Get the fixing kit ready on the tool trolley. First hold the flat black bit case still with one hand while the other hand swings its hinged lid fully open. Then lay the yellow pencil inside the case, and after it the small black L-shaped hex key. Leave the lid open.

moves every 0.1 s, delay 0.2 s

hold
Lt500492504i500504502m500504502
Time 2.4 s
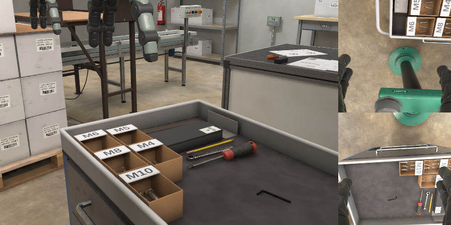C519 R482515374500600500444500583126t500425646i512574647m488574647e427433347 L426518469500600500556500417126t500575645i512426647m488426647e374434435

Lt500462511i500514506m500514506
Lt500430507i500537510m500537510
Lt500406490i500558508m500558508
Lt500418476i500547505m500547505
hold
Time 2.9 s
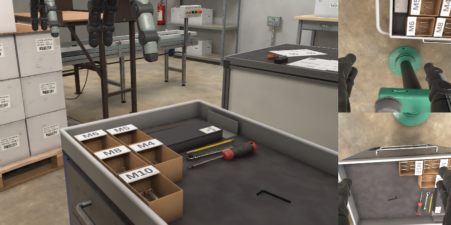C519 R483515374500600500444500583126t500425646i512574647m488574647e427433347 L426518469500600500556500417067t500530656i512446654m488446654e374434435

hold
Li500509499m500509499
Lt500484489i500510499m500510499
hold
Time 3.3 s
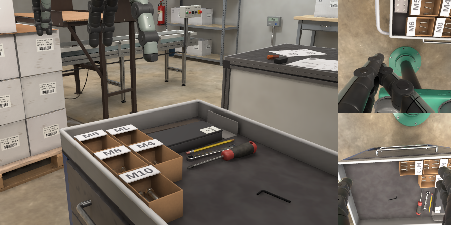C519 R483515374500600500444500583126t500425646i512574647m488574647e427433347 L425518469500600500556500417000t500478643i512475658m488475658e374434435

hold
Lt500486490
Lt500485490i500510499m500510499
Lt500486490
Lt500485490
Lt500487491
Lt500486490
Lt500487491
R501503504501500500500t500506500i500494500m500494500 L503503501499499499500t500486490
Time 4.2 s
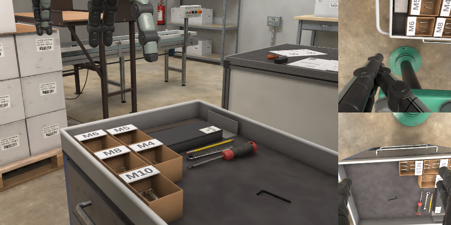C519 R483515374500600500444500583126t500425646i512574647m488574647e427433347 L425518468500600500556500417000t500477643i512474658m488474658e374434435

R502507510502500500500t500512500i500489500m500489500 L507507503498498498500
R505514520503499500500i500489500m500489500 L515514506495496495500
R508522530505499500500t500510499i500490499m500490499 L523521509492494492500
R508527536506499500500t500507500i500489500m500489500 L528526511491493490500
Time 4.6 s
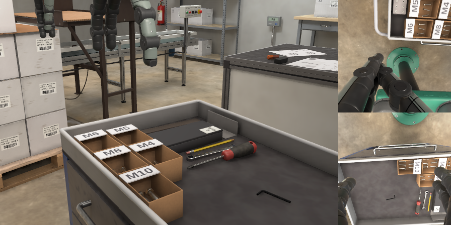C519 R484518379500600503443498582112t500435646i512564647m488564647e429434349 L429521470504600496559494419000t500477643i512474658m488474658e375436439

R509529541507499500500t500506500i500489500m500489500 L530528512491492489500
R510531541508499500500t500505500i500488500m500488500 L530529512491492489500
R510531542508499500500t500506500i500489499m500489499 L531529513490492488500
R510530541508499500500t500507500i500489495m500489495 L532529512490492488500
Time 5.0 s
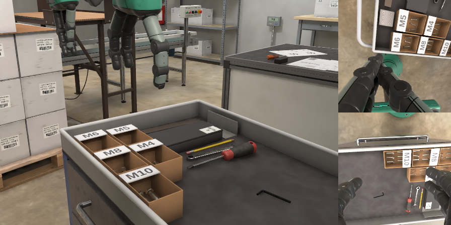C519 R488531396499599512442490581092t500443646i512551647m488551647e438440356 L442533474519597483565475428000t500477643i512474658m488474658e379444455

R510531542508499500500t500508500i500488489m500488489 L532529512491492488500
R509531542508499500500t500509499i500487485m500487485 L531529513491491488500
R510531542508500499500t500509496i500489488m500489488 L531529513490491488500
R510532541508500500500t500509492i500490493m500490493 L532528513491491488500
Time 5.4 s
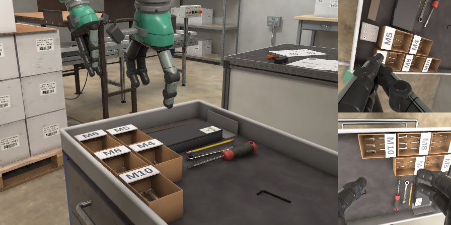C519 R492544415497597522441481578067t500451646i512535637m488535637e449449365 L457546479537589471567454442000t500477643i512474658m488474658e382456471

R510530541508499500500t500509489i500491498m500491498 L532529512491491488500
R510531541508499500500t500512487i500495500m500495500 L532529512491491488500
R510531542508499499500t500511491i500496500m500496500 L531529512491491488500
R510530542508499499500t500509495 L531529512491492489500
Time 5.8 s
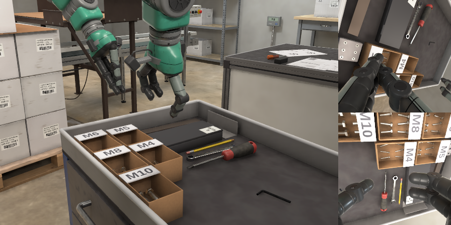C519 R497558434496595532441472575044t500464635i512525631m488525631e459460374 L471558484554576464564435459000t500477643i512474658m488474658e385472485

R510531542508499500500t500506499 L530527511491492489500
R510530541508500500500t500502501 L524523509493493491500
R509530538508500499500t500503500 L516518506496495494500
R508523531507500499500 L509508504498496496500
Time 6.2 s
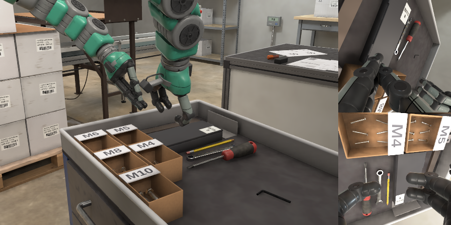C519 R501572452494591541440464571033t500473630i512523631m488523631e469473385 L484570488568562461558422475000t500477643i512474658m488474658e388491494

R506516522505500499500 L504502502
R503509512 L501500501
Rt500501500
R499500500501500500500
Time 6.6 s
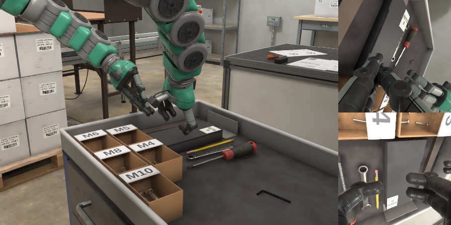C519 R504579463495588547439460568031t500475630i512523631m488523631e473482390 L486572489571559462556420479000t500477643i512474658m488474658e389495494

R499500500
hold
R501502501 L501503500
R501504502 L502508501
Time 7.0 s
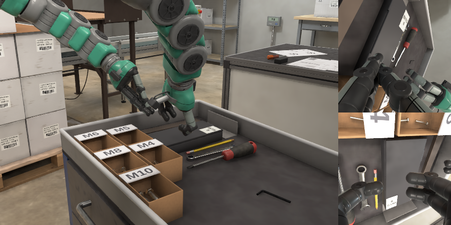C519 R504579463495588548439459568030t500476630i512523631m488523631e473482390 L486572490571559462556420479000t500477643i512474658m488474658e389495494

R500508503 L504515503
R500513505 L507523505
R501517506 L507527504
R501518506 L505525502500500500500
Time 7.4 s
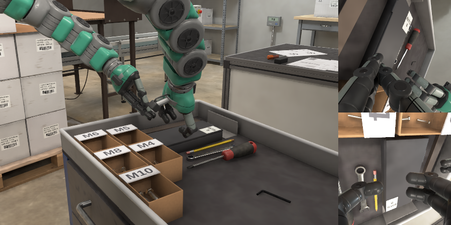C519 R504583464495588548439459568030t500476630i512523631m488523631e474485392 L488578491571559462555420479000t500477643i512474658m488474658e392500495

R501517505 L504519499
R500514504 L503516499
R499510503 L502512497
R499508502 L503507496
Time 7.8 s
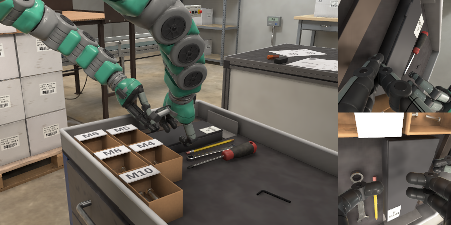C519 R504590466495588548439459568030t500476630i512523631m488523631e476490395 L490588491571559462555419479000t500477643i512474658m488474658e396508495

R499506501 L503503497
R499504501 L502501497
R499502500
hold
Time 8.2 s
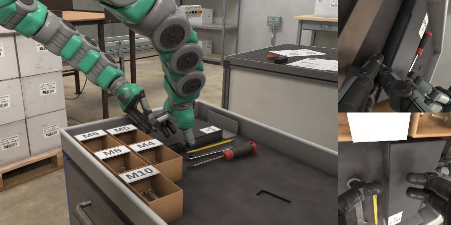C519 R504593467495588548439459568030t500476630i512523631m488523631e476492396 L491590490571559462555420479000t500477643i512474658m488474658e397509494

R500500500
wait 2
R499500502
R497500504
R495501506
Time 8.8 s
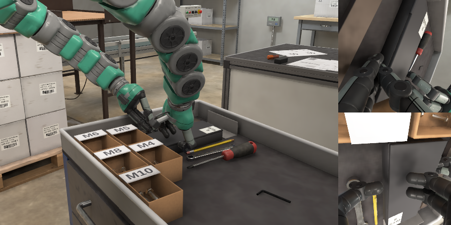C519 R504593467495588548439459568030t500476630i512523631m488523631e476492396 L491590489571559462555420479000t500477643i512474658m488474658e397509494

R495501506 L500501500
R497499505
R498497504
R498495503 L500501499
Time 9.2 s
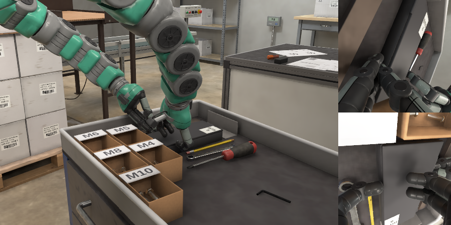C519 R502593469495588548439459568031t500475630i512523631m488523631e474492398 L491590489571559462555420479000t500477643i512474658m488474658e397509494

R498494502t500503499
R498492502499500501500
R498490503t500504498 L501501499
R498487504500500501500t500505498
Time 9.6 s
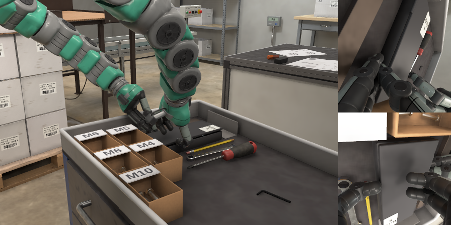C519 R502591470495588548439459568033t500473631i512523631m488523631e474491398 L491590490571559462555420478000t500477643i512474658m488474658e397509495

R497485505500500502500 L501501498m500512499
R496484507499500502500t500506498 Lm500514498
R495483509t500506498 L501502498m500517497
R494483510499500501500t500507498 Lm500521496
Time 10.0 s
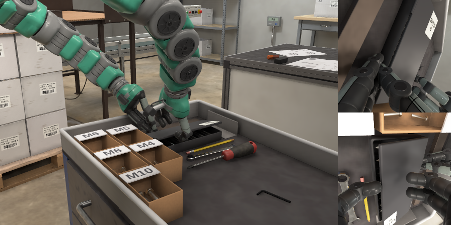C519 R501585471493588546440459569033t500473630i512523631m488523631e472487399 L491590490571559462556420478000t500477643i512474658m488474658e397509495

R492484512499500502500 L502502497
R491487513t500505500 Lm500517497
R491488513500500502500 Lm500511499
R491489514500500502500t500501503 Lm500510499
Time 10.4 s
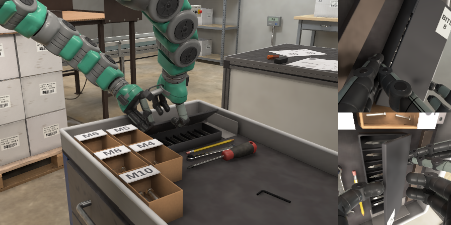C519 R498577475491589544441459570028t500479627i512523631m488523631e469484401 L491590490571560462556420478000t500477643i512474658m488476657e397509495

R491491514501500502500t500499504 Lm500510499
R492495511503499504500t500497504 L501502498m500510499
R494498508507498506500t500495504 Lm500512499
R494500508510498507500t500494504 Lm500510499
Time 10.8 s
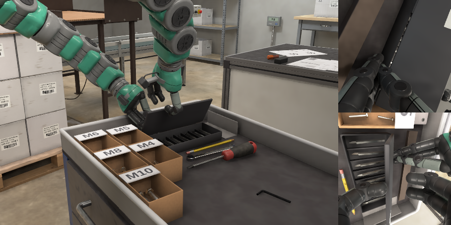C519 R495572480488589545442457569025t500482627i512523631m488523631e468483404 L491590490571560462556420478000t500477643i512474658m488475658e397509495

R492500510512498508500t500493504 Lm500509499
R492501511513497509500t500492505 Lm500513498
R492501510512497509500t500492505 Lm500515498
R493499508512498508500t500498500 Lm500514498
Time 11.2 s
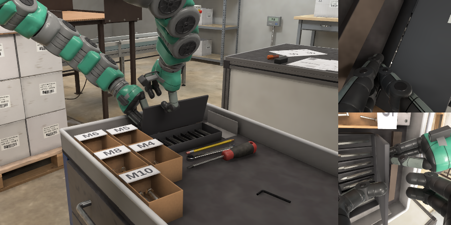C519 R492571484477579557446441560028t500478629i512523631m488523631e474488399 L491591489571559462556420478000t500477643i512474658m488475658e397510494

R494499508512498508500
R494499509509498506500t500501498
R494499509t500502498
R494499508
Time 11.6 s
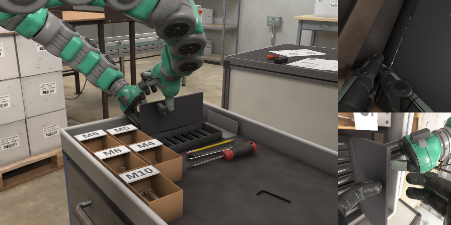C519 R488570488467565568452426547032t500474631i512523631m488523631e478495397 L491591489571559462555420479000t500477643i512474658m488476658e397510494

R496499506 L500501500
R497500504t500501500
R498500503t500501500
hold
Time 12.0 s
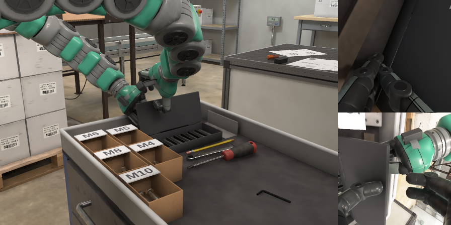C519 R486570491465564569452425545031t500475629i512523631m488523631e477496398 L491591489571559462555420479000t500477643i512474658m488476658e397510494

hold
R500500500
R502500498t500502500 L500499501
R505499494i500498500m500498500 L498496502
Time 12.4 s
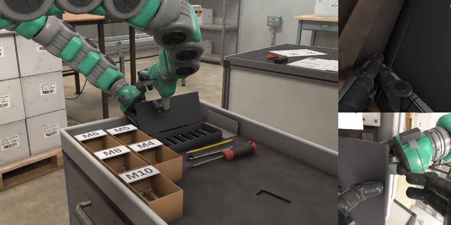C519 R486570492466563569452425545031t500475629i512523631m488523631e477496399 L491591489571559462555420479000t500477643i512474658m488476658e397510494

R509500489498500500500t500502499i500498499m500498499 L495489504
R513501485496501499500t500505498i500495498m500495498 L491482506
R517504483492501496500t500501500i500498500m500498500 L488474507
R520507483487501495500t500506501i500496501m500496501 L485468506
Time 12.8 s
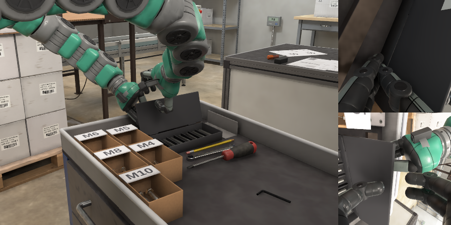C519 R490570487467566568452426548026t500478629i512521630m488521630e478495396 L489586491571559462555420479000t500477643i512474658m488476658e394506495

R522510484484502494500t500502501i500496501m500496501 L480465505502501501500
R522510485484503493500t500503501 L475465505504501503500
R522511485484503492500t500503500i500495500m500495500 L468466505507500505500
R522512485483502492500t500503500i500496500m500496500 L462467504508500506500
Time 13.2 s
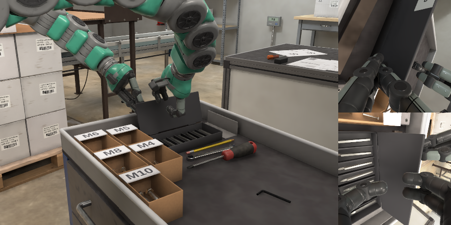C519 R499574480475581552448443563018t500482629i512517631m488517631e479492400 L480572493570562465557422476000t500477643i512474658m488476658e384493496

R521512485483502492500t500503500 L459469504509501507500
R521513485483503492500t500504497i500496498m500496498 L459469504509501508500
R522512485483503493500t500510493i500491495m500491495 L461470505509501508500
R522511485483502493500t500500499i500499500m500499500 L464472504509501507500
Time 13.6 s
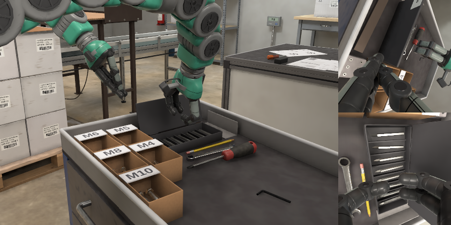C519 R509580472486594530445467577010t500485629i512513630m488513630e478493407 L463558495564573474564431466000t500477643i512474658m488476658e371473489

R521512486484502493500t500503499i500496499m500496499 L473480502506501505500
R519512487485502493500t500496504i500504503m500504503e504522515 L483487502504501504500
R514509490489502494500 L492494501
R508506494493501496500i500504502m500504502 L498498500
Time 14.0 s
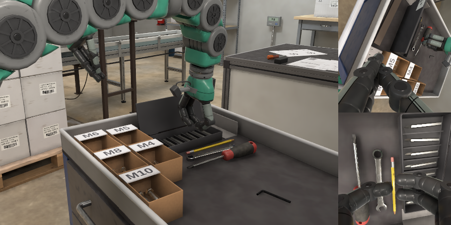C519 R519585465497600507445493583003t500489627i512509629m488509629e480502415 L450549496558579482569440459000t500477643i512474658m488476658e364461480

R504502498
R502501499 L500500500
hold
hold
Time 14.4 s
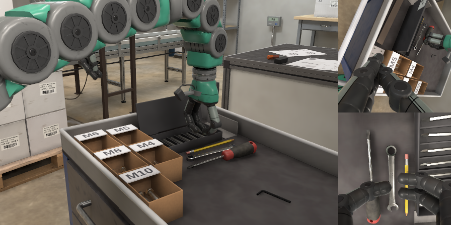C519 R521586464500600500446500584008t500487629i512512631m488512631e480505416 L450548496557580482569441458000t500477643i512474658m488476658e364460480

R501505501
R502512501
R504519501
R504522502
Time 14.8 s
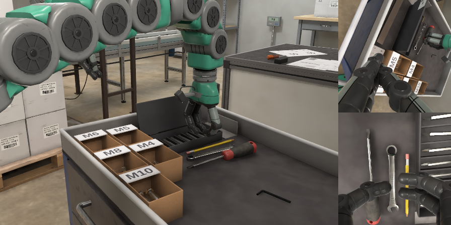C519 R522589464500600500446500584009t500487629i512512631m488512631e481507417 L449548496557580482569441458000t500477643i512474658m488476658e364460480

R502520502500500500500
R500514503
R497507506
R494503510
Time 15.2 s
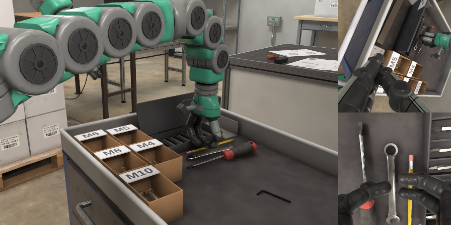C519 R523597465500600500446500584009t500487629i512512631m488512631e482514418 L449548496557580482569441458000t500477643i512474658m488476658e364460480

R492501512
R492501512t500497500i500503500m500502500
R492501511i500504500m500503500
R493501509i500505500
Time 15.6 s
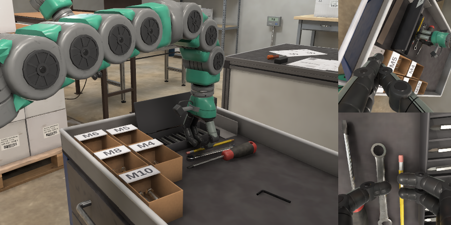C519 R520598469500600500446500584009t500486629i512512630m488513631e481516421 L449548496557580482569441458000t500477643i512474658m488476658e364460480

R495501507i500504501
R497501504i500504501
Rm500501500
R501501499
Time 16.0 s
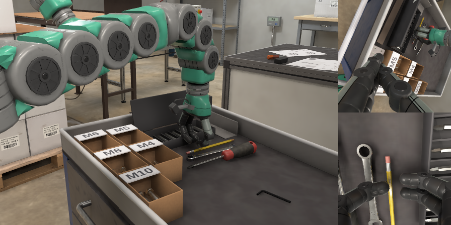C519 R518598472500600500446500584014t500484629i512515630m488515631e479518423 L449548496557580482569441458000t500477643i512474658m488476658e364460480

R503503496i500502501
R504506493
R503507495i500499500m500499500
R502507498i500498500
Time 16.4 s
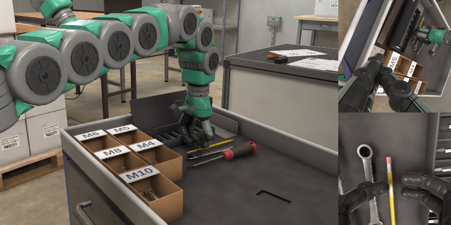C519 R519599471500600500446500584016t500484629i512517631m488516631e480517422 L449548496557580482569441458000t500477643i512474658m488476658e364460480

R501507499
R500506499
R500504500
hold
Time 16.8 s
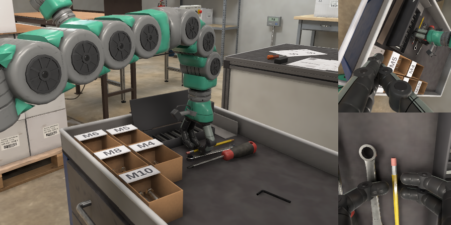C519 R519602470500600500446500584014t500484629i512516631m488515631e481518422 L449548496557580482569441458000t500477643i512474658m488476658e364460480

Rt500500501
Rt500502501i500497500m500497500
Rt500504501i500495500m500495500
Ri500495500
Rt500504501i500495500m500495500
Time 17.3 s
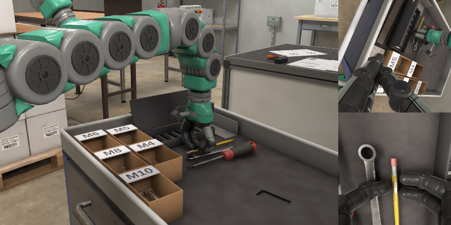C519 R519602470500600500446500584010t500486629i512513631m488513631e481519422 L449548496557580482569441458000t500477643i512474658m488476658e364460480

Rt500503500i500495500m500495500
Rt500503500i500495500m500495500
Rt500499500i500497500m500498500
Rt500501499i500499499m500499499
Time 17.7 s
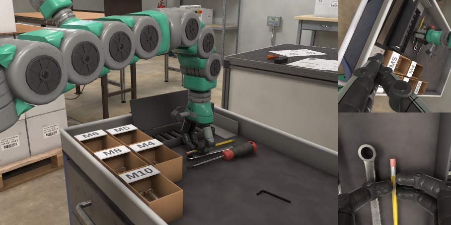C519 R519602470500600500446500584002t500489630i512508631m488508631e481519422 L449548496557580482569441458000t500477643i512474658m488476658e364460480

Rt500503497i500499498m500499498
hold
Rt500504498i500498499m500498499
R500499500i500497499m500497499
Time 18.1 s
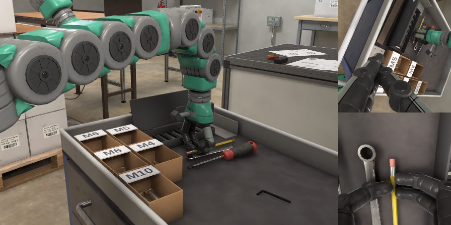C519 R519602470500600500446500584002t500489629i512508630m488508630e481519422 L449548496557580482569441458000t500477643i512474658m488476658e364460480

R499497500t500504498m500496499
R499492499i500496498
R499486499t500505497m500495498
R499480498
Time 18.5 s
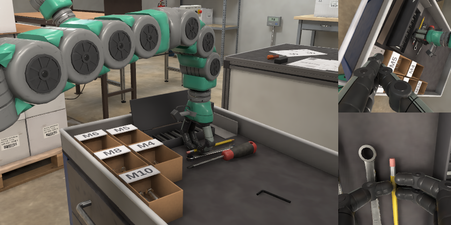C519 R519601470500600500446500584002t500489629i512508631m488508631e480517422 L449548496557580482569441458000t500477643i512474658m488476658e364460480

R499477497
R499479497
R500485498
R500492499
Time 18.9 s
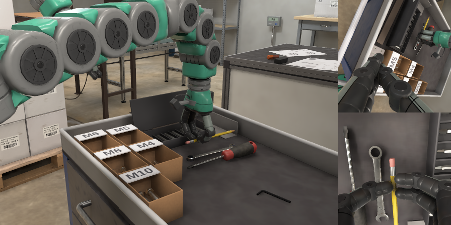C519 R518592469500600501446500584002t500489629i512508631m488508631e479511420 L449548496557580482569441458000t500477643i512474658m488476658e364460480

hold
hold
hold
R495499502501500501500
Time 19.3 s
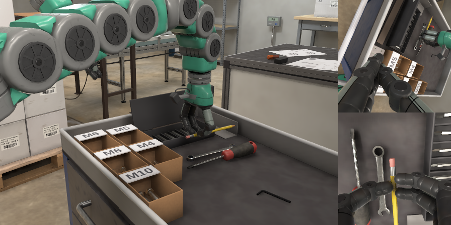C519 R518590469500600500446500584002t500489629i512508631m488508631e479510420 L449548496557580482569441458000t500477643i512474658m488476658e364460480

R489498506503499503500
R481496511505499505500
R474495515508499507500
R471495517509498508500
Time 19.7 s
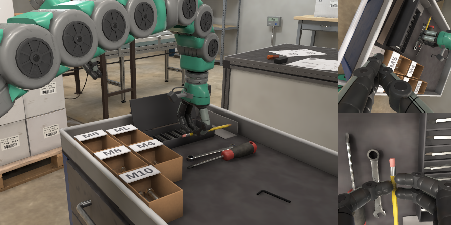C519 R513589471496600504445494584002t500489629i512508631m488508631e478508419 L449548496557580482569441458000t500477643i512474658m488476658e364460480

R471496516509498508500
R474498518508498507500
R478503519505499505500
R483509517
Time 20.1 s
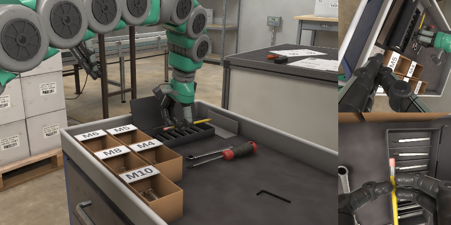C519 R501587479485597517445477580002t500489629i512508631m488508631e475503418 L449548496557580482569441458000t500477643i512474658m488476658e364460480

R488513514501500501500
R493515509
R497514505
R499511502
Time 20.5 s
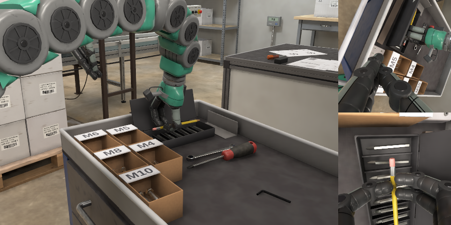C519 R495592486482597519445475579002t500489629i512508631m488508631e473507422 L449548496557580482569441458000t500477643i512474658m488476658e364460480

R500509501
R500506500
R500504500t500504498i500497499m500496498
Rt500501499i500499499m500499499
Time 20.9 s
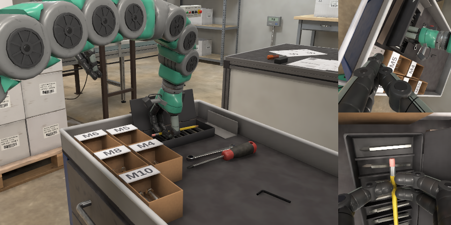C519 R495597486482597519445474579002t500489629i512508631m488508631e473510423 L449548496557580482569441458000t500477643i512474658m488476658e364460480

Rt500499500i500501500m500501500
Rt500498500i500502500m500502500
Rt500498500i500503500m500503500
Rt500497500i500503500
